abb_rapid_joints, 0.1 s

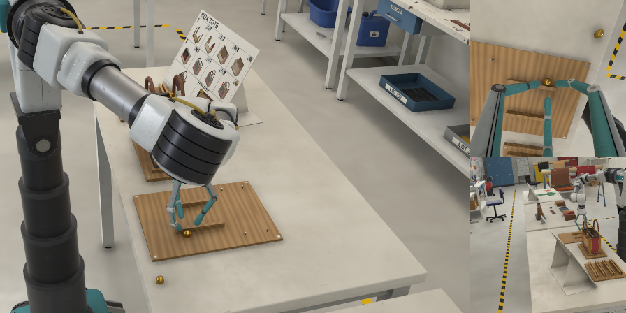R joints 73 72 -103 129 -113 72 89, 289 -251 41, 0 1 -100, -89 45 0, 38, tips 0 -25 199, 22 13 199, -22 13 199. Torso joints 476. Base. Camera -138 -1256 909, 41 75 -53, 90 -43 8
MoveAbsJ [73.1,72.1,-102.6,129.3,-113.4,71.5,88.6], vmax, fine, tool0;
g_MoveTo 38.1;
Set_thumb [0.0,-25.4,199.4];
Set_index [22.2,12.7,199.3];
Set_middle [-22.0,12.5,199.3];
Set_torso [476.1];
Set_base [0.0,0.0,0.0];

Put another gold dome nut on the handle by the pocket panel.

MoveAbsJ [72.3,72.0,-102.9,128.6,-114.2,70.6,88.4], vmax, fine, tool0;
Set_thumb [0.0,-24.8,199.4];
Set_index [21.8,12.3,199.3];
Set_middle [-21.6,12.1,199.3];
Set_base [0.0,-0.1,0.0];
